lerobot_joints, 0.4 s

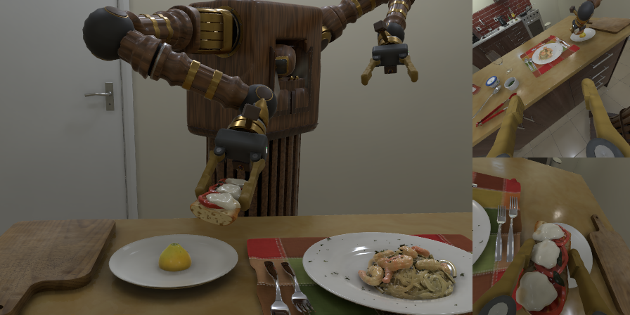R joints 89 80 64 121 29 93 116, 390 -539 111, 26 -74 -62, -91 -41 10, 56. L joints 141 47 31 141 -26 9 123, 383 69 275, 37 -79 -49, -92 -37 -9, 100. Torso joints 524. Camera 909 -1105 339, -64 74 -21, 75 66 0
{"right_j1.pos": 89.2, "right_j2.pos": 80.4, "right_j3.pos": 63.9, "right_j4.pos": 121.3, "right_j5.pos": 28.7, "right_j6.pos": 93.1, "right_j7.pos": 116.2, "right_grip.pos": 56, "left_j1.pos": 141.1, "left_j2.pos": 47.1, "left_j3.pos": 31.0, "left_j4.pos": 141.0, "left_j5.pos": -25.5, "left_j6.pos": 9.4, "left_j7.pos": 123.2, "left_grip.pos": 100, "t1.pos": 524.3}

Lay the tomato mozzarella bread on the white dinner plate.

{"right_j1.pos": 86.7, "right_j2.pos": 52.9, "right_j3.pos": 68.8, "right_j4.pos": 98.0, "right_j5.pos": 46.2, "right_j6.pos": 102.7, "right_j7.pos": 124.4, "right_grip.pos": 55, "left_j1.pos": 141.0, "left_j2.pos": 47.2, "left_j3.pos": 31.0, "left_j4.pos": 141.0, "left_j5.pos": -25.6, "left_j6.pos": 9.3, "left_j7.pos": 123.1, "left_grip.pos": 100, "t1.pos": 524.5}
